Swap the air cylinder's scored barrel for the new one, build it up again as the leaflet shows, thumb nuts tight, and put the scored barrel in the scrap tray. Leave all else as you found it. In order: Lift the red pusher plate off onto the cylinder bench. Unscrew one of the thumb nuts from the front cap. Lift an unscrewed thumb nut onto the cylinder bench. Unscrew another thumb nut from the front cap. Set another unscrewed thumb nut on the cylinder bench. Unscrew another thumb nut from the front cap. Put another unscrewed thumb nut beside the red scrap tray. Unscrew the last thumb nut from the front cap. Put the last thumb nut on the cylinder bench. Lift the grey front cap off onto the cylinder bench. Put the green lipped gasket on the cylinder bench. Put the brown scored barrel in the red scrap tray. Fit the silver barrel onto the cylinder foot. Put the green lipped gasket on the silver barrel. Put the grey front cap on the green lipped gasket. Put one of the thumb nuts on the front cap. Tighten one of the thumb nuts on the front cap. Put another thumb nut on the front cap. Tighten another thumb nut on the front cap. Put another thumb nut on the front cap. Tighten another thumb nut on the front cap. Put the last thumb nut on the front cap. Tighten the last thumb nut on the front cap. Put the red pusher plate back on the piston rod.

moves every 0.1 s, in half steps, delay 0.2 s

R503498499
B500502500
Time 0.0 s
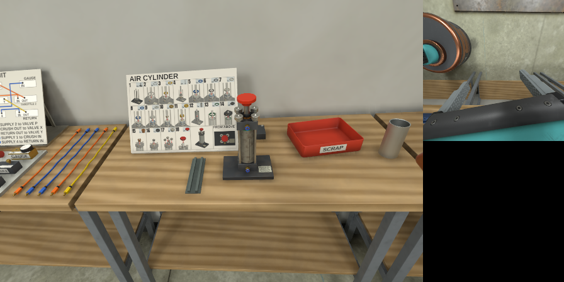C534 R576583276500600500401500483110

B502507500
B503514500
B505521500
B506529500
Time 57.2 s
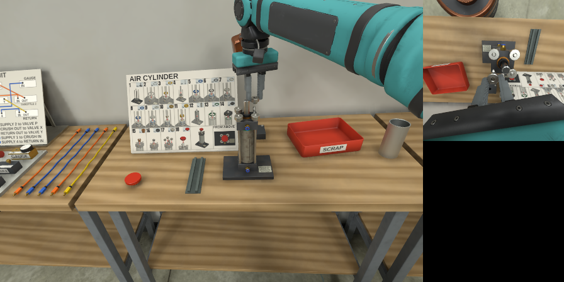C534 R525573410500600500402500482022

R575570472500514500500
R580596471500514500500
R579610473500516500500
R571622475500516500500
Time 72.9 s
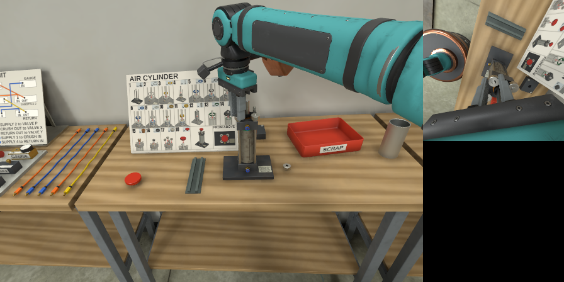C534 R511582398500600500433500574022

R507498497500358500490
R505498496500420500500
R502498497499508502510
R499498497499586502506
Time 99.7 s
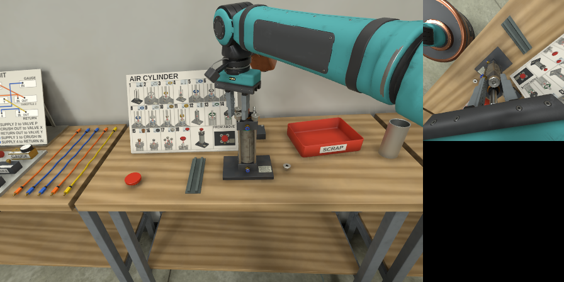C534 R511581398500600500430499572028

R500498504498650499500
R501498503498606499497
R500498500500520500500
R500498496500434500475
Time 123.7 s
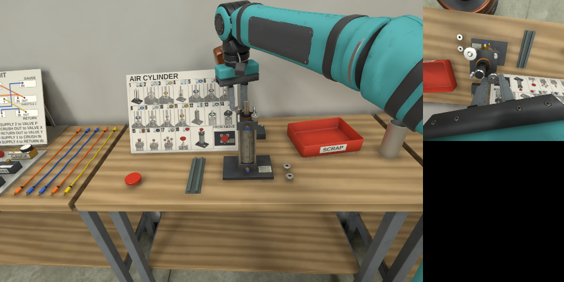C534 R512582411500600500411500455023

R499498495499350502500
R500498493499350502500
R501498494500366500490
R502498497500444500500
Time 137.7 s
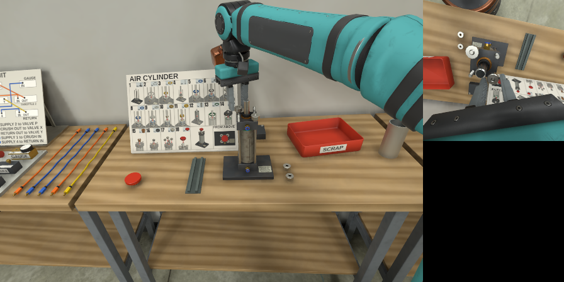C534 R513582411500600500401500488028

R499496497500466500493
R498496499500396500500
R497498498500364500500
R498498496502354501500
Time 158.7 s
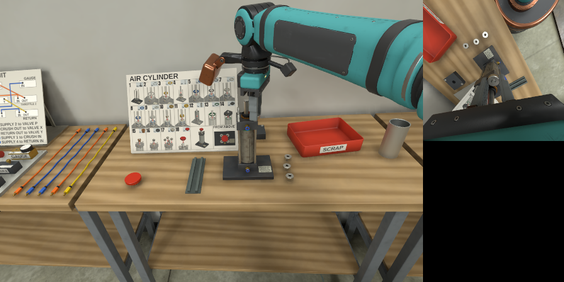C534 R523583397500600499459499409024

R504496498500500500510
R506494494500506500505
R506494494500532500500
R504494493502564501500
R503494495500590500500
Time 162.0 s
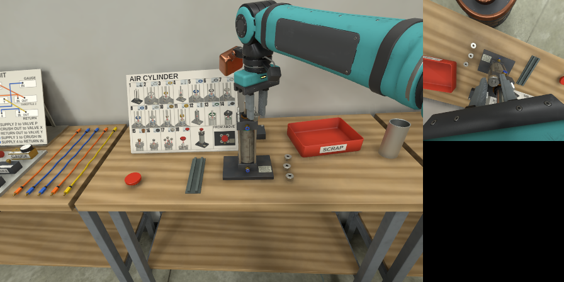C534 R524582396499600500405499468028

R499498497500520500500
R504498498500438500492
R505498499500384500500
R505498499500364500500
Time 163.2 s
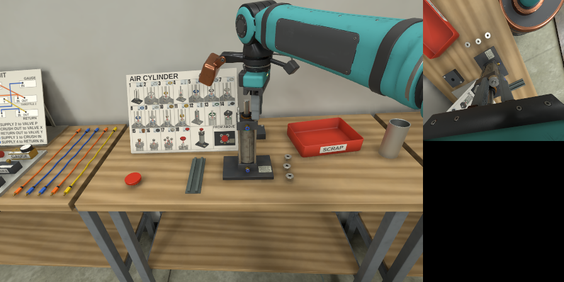C534 R524582397500600500485500401022

R499498495500608500506
R499498495499638502500
R499498495500644500500
R499498495502644501500
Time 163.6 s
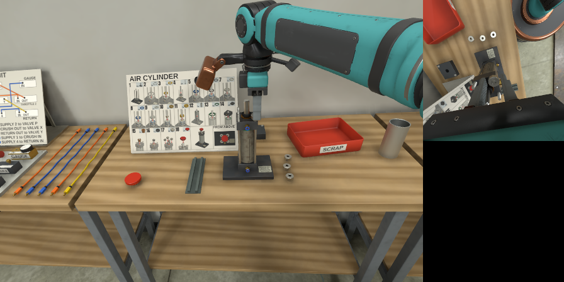C534 R524582397500600500468500405028

R499498495500642500500
R496498495502642501500
R498498496500642500500
R497498498501636498497
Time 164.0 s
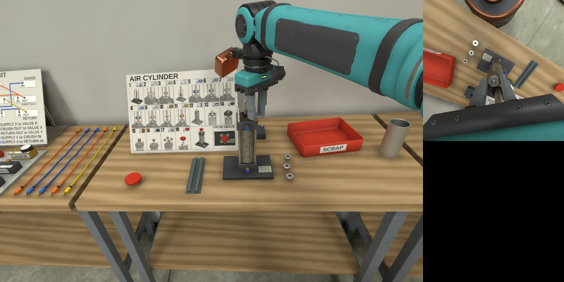C534 R524582397500600500410499457028

R499496497501572498500
R501496498501484498493
R504498498500410500500
R504498498500374500500
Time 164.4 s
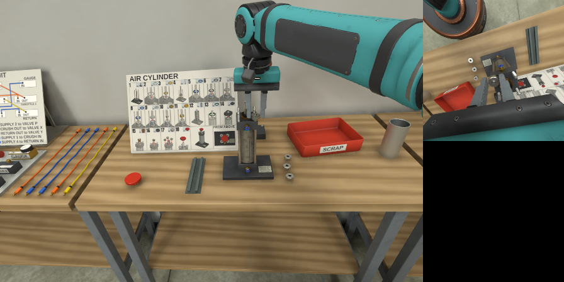C534 R523582397500600500402500518024

R505498499500362500500
R504498500500358500494
R504498500500356500500
R503498502499354502500
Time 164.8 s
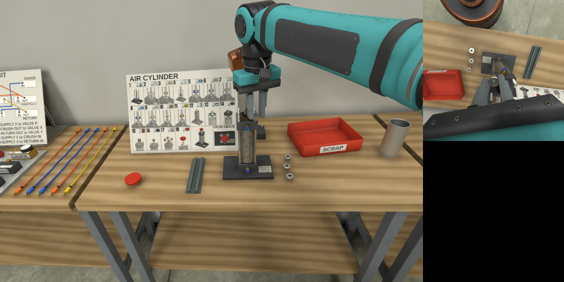C534 R524582397500600500411500454022

R503498502499354502500
R502498504500352500500
R502498501500402500490
R501498498500488500500
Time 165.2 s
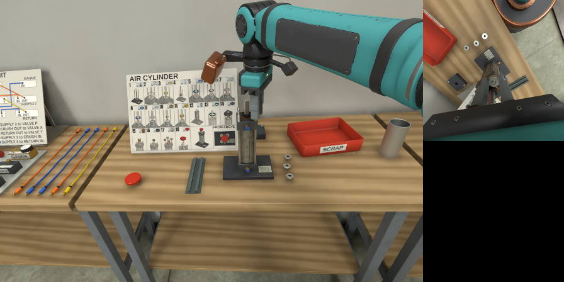C534 R524582397500600500473500404022

R500498496499574502510
R499498495500624500506
R499498495500642500500
R499498495500644500500
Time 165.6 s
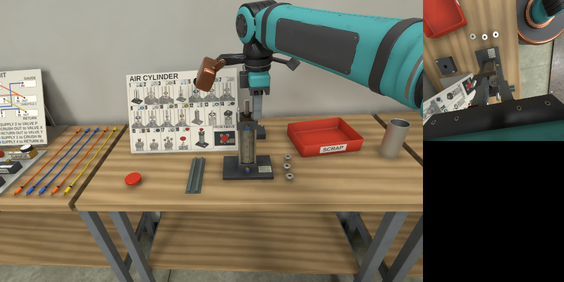C534 R524582397500600500479500402032

R499498495500644500500
R497498493500642500500
R496498495500642500500
R495498497501642498500
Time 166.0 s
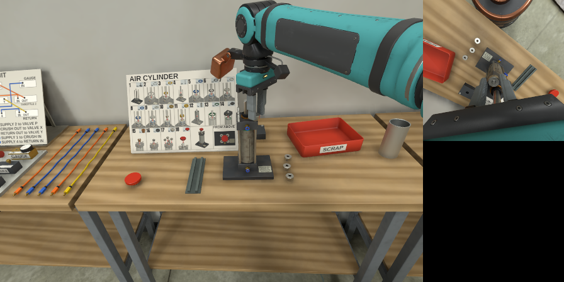C534 R524582397500600499415500447028

R497496498501616498497
R499496497501536498500
R504498498500452500493
R505498499500392500500
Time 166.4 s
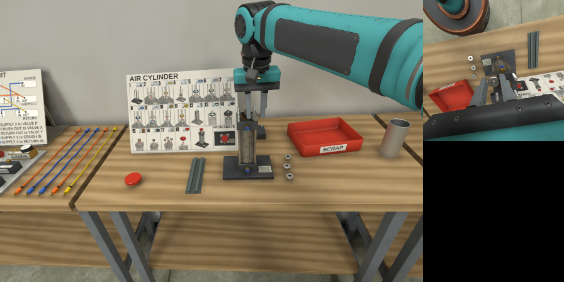C534 R523582396500600500401500517025

R505498499500366500500
R504498500500360500500
R504498500500358500494
R503498502499356502500
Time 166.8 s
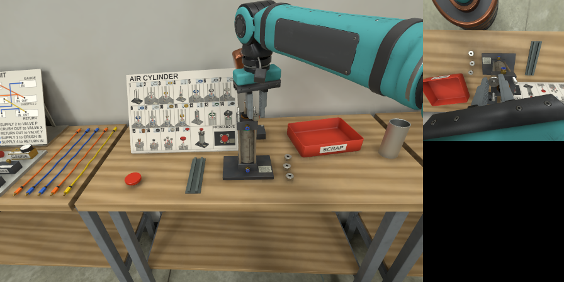C534 R524582396500600500407500464022

R503498502499358502500
R502498501499394502500
R502498501499438502500
hold
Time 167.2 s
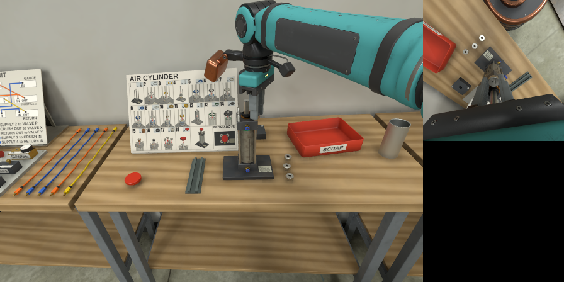C534 R524582397500600500460500408022

R501498498
hold
hold
R500498500500454500500
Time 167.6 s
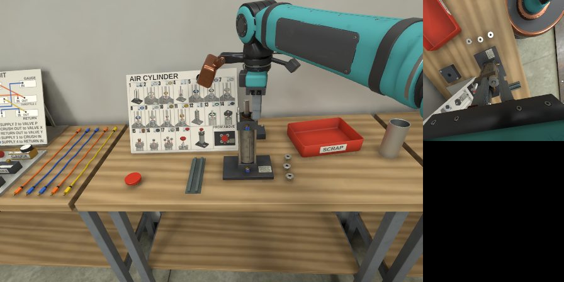C534 R524582397500600500477500403022

R500498500502422501490
R500498500500462500500
R499498497500538500510
R500498496500606500506
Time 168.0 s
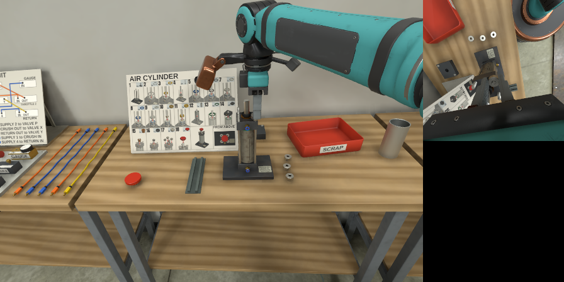C534 R524582397500600500501500400022

R499498495500636500500
R499498495500646500500
R497498493500644500500
R497498493502644501500
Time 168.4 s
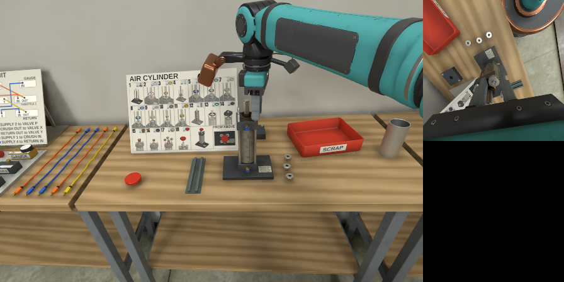C534 R524582397500600499452499413028

R497498493503642499500
R498498496501642498500
R497498498500638500497
R498498499500578500500
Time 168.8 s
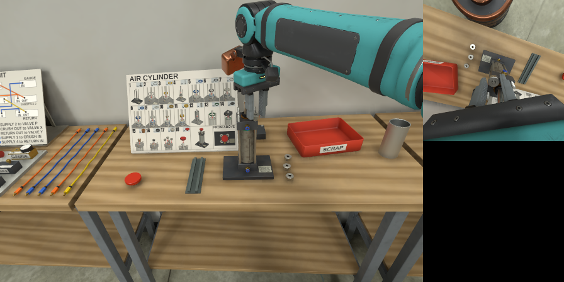C534 R524582396500600500403500474028

R501498498500492500493
R504496498501416498500
R504496498500376500500
R505498499500362500500
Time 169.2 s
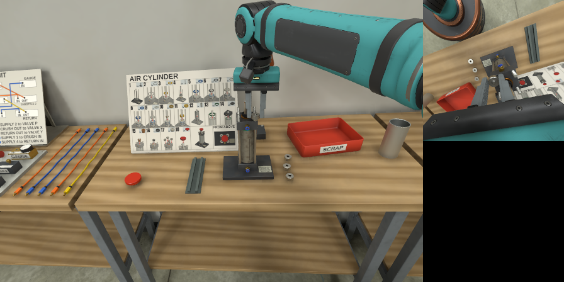C534 R523582397500600500400500509023

R505498499500358500494
R504498500500358500500
R504498500500356500500
R503498502500354500500
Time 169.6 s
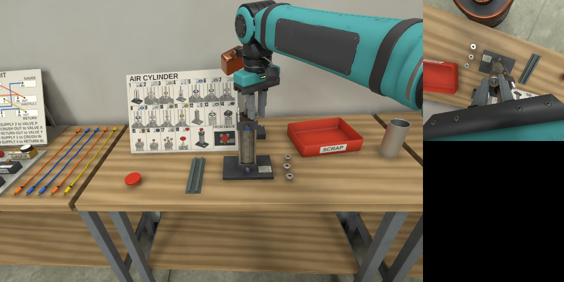C534 R524582397500600500422500438022

R503498502500352500500
R502498501500392500490
R501498498500480500500
R500498496499566502510
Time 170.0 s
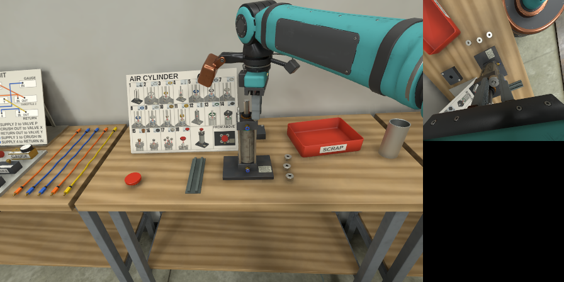C534 R524582397500600500491500400022

R501498494499620502506
R500498493500640500500
R499498495500644500500
R496498495500644500500
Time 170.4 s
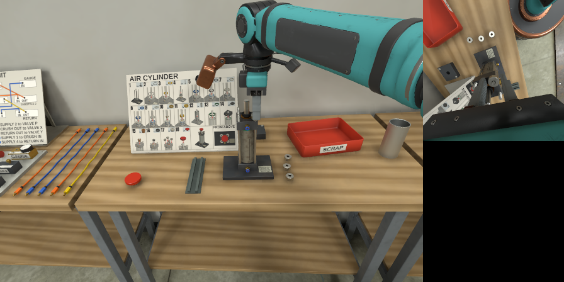C534 R524582397500600500462500407028

R498498496500644500500
R498496496500642500500
R497496498501642498500
R497496498501622498497
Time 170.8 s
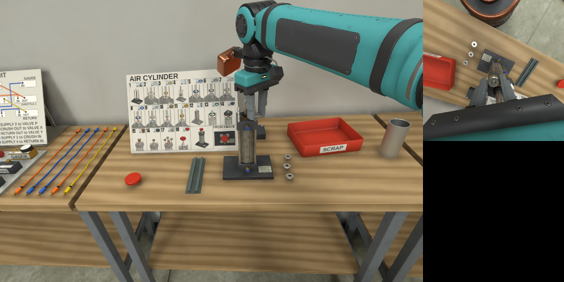C534 R524582397499600500407499463028

R499498497501546498500
R502498497500460500493
R504498498500396500500
R505498499500368500500
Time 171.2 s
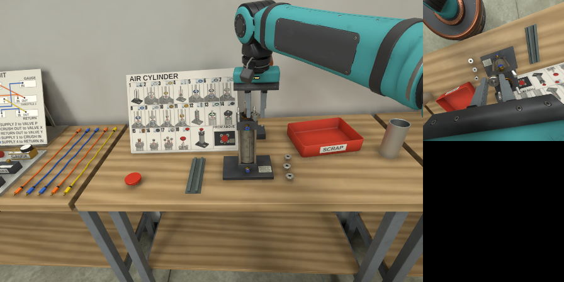C534 R523582396500600500401500516024

R504498500500360500500
R504498500500358500494
R503498502500356500500
R503498502500354500500
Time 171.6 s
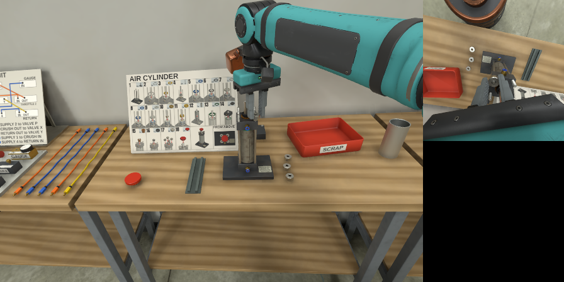C534 R524581397500600500414500448022

R502498504499352502500
R501498503499356502490
R500498500499426502500
R499498497500516500510
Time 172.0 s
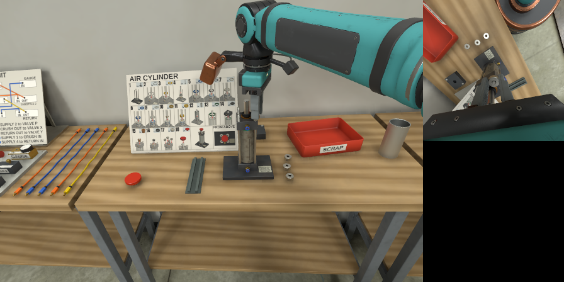C534 R524581397500600500479500402022

R500498496500594500506
R499498495500632500500
R500498493499644502500
R499498495502644501500
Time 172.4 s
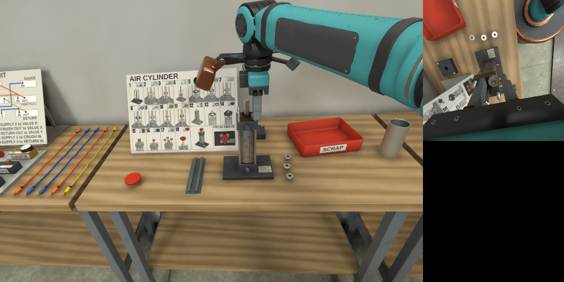C534 R524581397501600500474500403028

R499498495502644501500
R496498495500642500500
R496498495500642500500
R495498497500642500500
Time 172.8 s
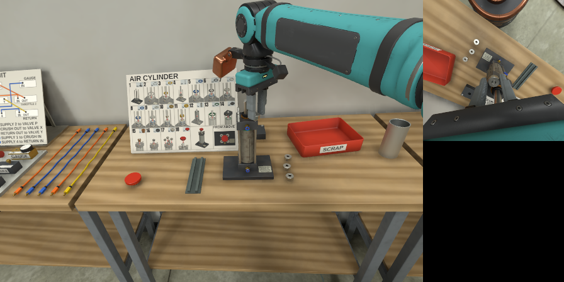C534 R524582397500600500412500452028

R498498499501594498497
R501498498501510498500
R504498498501430498490
R504498498500382500500
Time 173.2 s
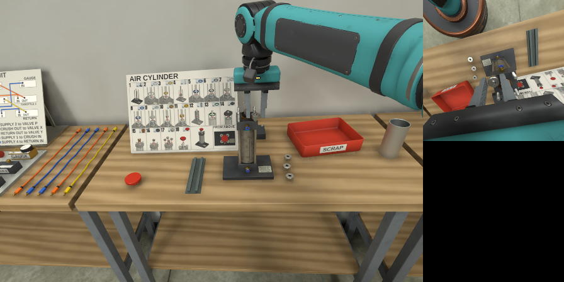C534 R523582396500600500402500518025

R505498499500364500500
R504498500500358500500
R504498500500358500494
R504498500500356500500
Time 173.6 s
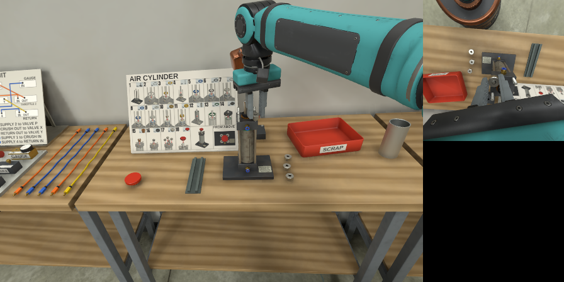C534 R524582397500600500409500459023

R503498502500354500500
R503498502500352500500
R502498501500378500490
R501498498500460500500
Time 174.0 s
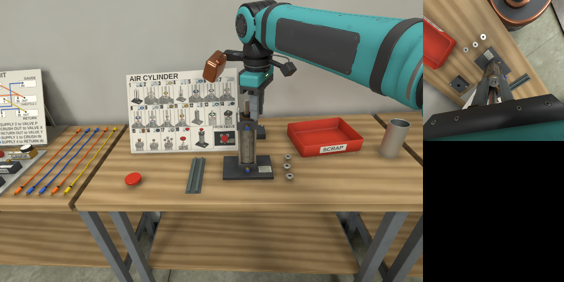C534 R524582397500600500467500406022

R500498496500550500510
R500498496499612502506
R499498495499638502500
R499498495500644500500
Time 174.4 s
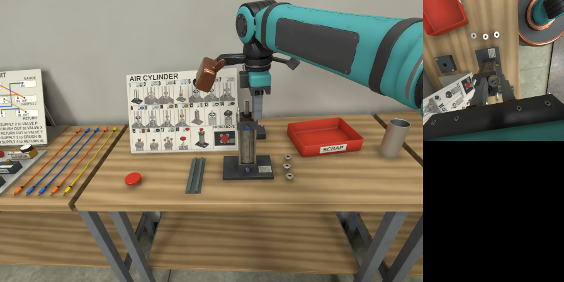C534 R524582397500600500485500401031

R499498495500644500500
R499498495501644498500
R498498496500642500500
R495498497500642500500
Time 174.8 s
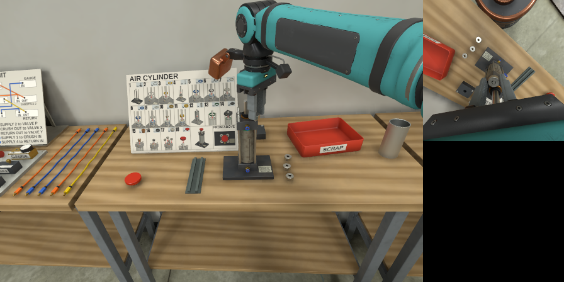C534 R524582397500600500419500442028

R495498497500632500497
R498496499501562498500
R502496497501476498493
R504498498501406498500
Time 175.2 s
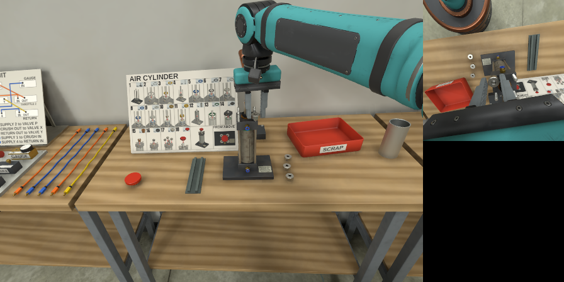C534 R523582396499600500401499514025

R504498498500372500500
R505498499500360500500
R504498500500358500494
R504498500500356500500
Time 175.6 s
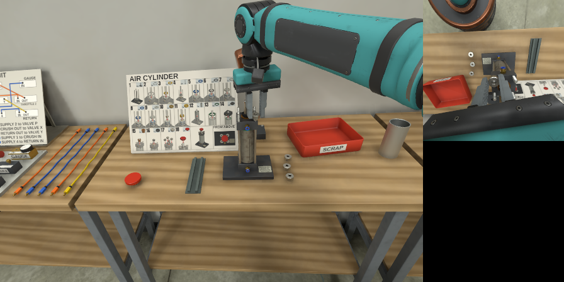C534 R524582396500600500405500470023

R503498502500356500500
R503498502499382502500
R502498501499426502500
hold
